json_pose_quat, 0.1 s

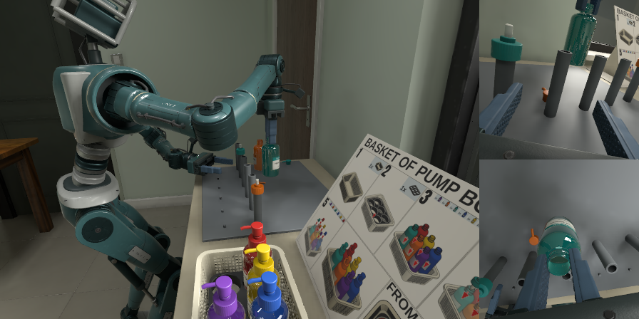R 409 -400 1018, 0 0 -100, -42 -91 0, 24. L 339 -228 895, 51 -86 0, -86 -51 0, 80. Base. Camera -114 -1010 1241, 52 78 -34, 82 -57 -4
{"right": {"position": [0.409, -0.400, 1.018], "rotation": [0.002, -0.977, 0.214, 0.002], "gripper": 0.024}, "left": {"position": [0.339, -0.228, 0.895], "rotation": [0.347, 0.616, -0.349, 0.614], "gripper": 0.080}, "base": [0.000, 0.000, 0.000]}

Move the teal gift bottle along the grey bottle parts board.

{"right": {"position": [0.408, -0.399, 1.044], "rotation": [-0.002, -0.991, 0.137, -0.001], "gripper": 0.000}, "left": {"position": [0.339, -0.227, 0.895], "rotation": [0.348, 0.616, -0.348, 0.615]}}
